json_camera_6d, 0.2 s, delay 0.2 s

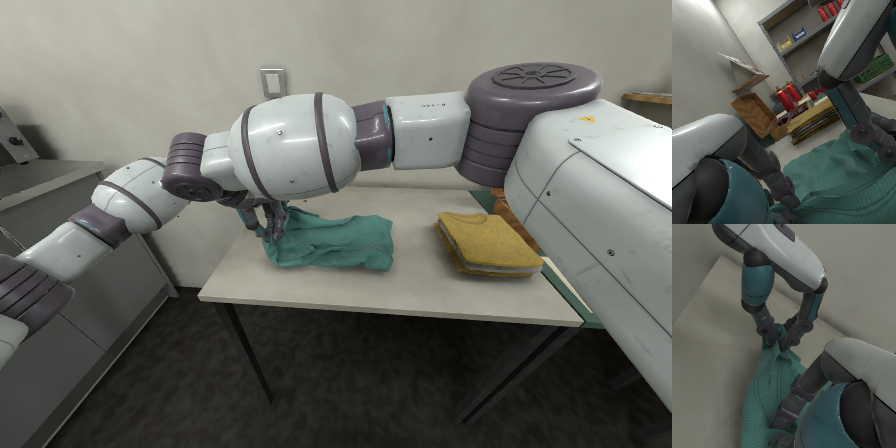R -169 27 573, 12 82 56, 38 -56 74, 0, tips 26 52 152, 30 73 154, 5 58 153. L -174 -59 692, 48 73 49, -88 40 26, 0, tips 23 -51 151, 32 -70 155, 6 -66 153. Base. Head 3 35. Camera 443, 0 -82 -58
{"right": {"position": [-0.169, 0.027, 0.573], "rotation": [-0.916, -0.127, 0.381, 0.383, -0.556, 0.737], "gripper": 0.000, "thumb": [0.026, 0.052, 0.152], "index": [0.030, 0.073, 0.154], "middle": [0.005, 0.058, 0.153]}, "left": {"position": [-0.174, -0.059, 0.692], "rotation": [0.012, 0.557, -0.830, -0.878, 0.403, 0.258], "gripper": 0.000, "thumb": [0.023, -0.051, 0.151], "index": [0.032, -0.070, 0.155], "middle": [0.006, -0.066, 0.153]}, "base": [0.000, 0.000, 0.000], "head": [0.052, 0.612]}

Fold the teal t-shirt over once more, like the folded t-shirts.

{"right": {"position": [-0.192, 0.044, 0.585], "rotation": [-0.922, -0.046, 0.384, 0.335, -0.588, 0.736], "gripper": 0.000, "thumb": [0.025, 0.078, 0.140], "index": [0.029, 0.055, 0.147], "middle": [0.006, 0.050, 0.148]}, "left": {"position": [-0.196, -0.042, 0.705], "rotation": [0.026, 0.542, -0.840, -0.841, 0.465, 0.275], "gripper": 0.000, "thumb": [0.025, -0.076, 0.140], "index": [0.029, -0.049, 0.146], "middle": [0.006, -0.059, 0.149]}, "base": [0.000, 0.000, 0.000], "head": [0.052, 0.613]}
